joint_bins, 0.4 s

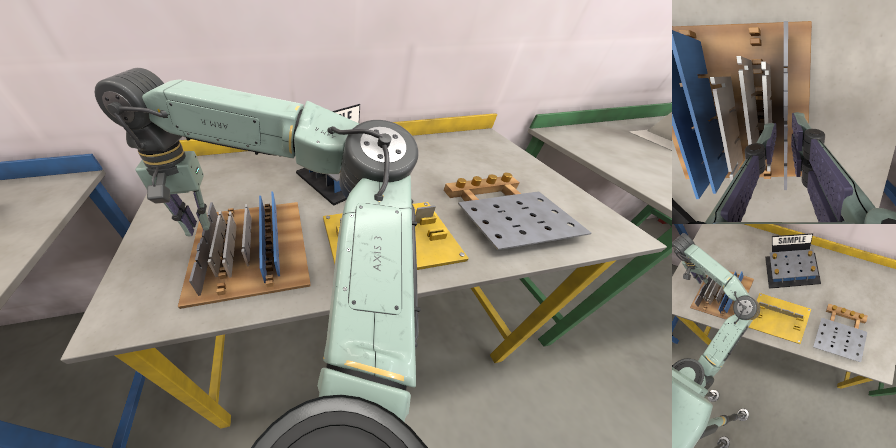R joints 13 109 -80 93 -71 98 -108, 639 305 942, 0 0 -100, -19 98 0, 18. Torso joints 586. Base. Camera 239 3 1321, 73 2 -68, 3 -100 0

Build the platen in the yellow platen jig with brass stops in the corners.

128 127 128 128 128 127 128 38 128 128 128 128
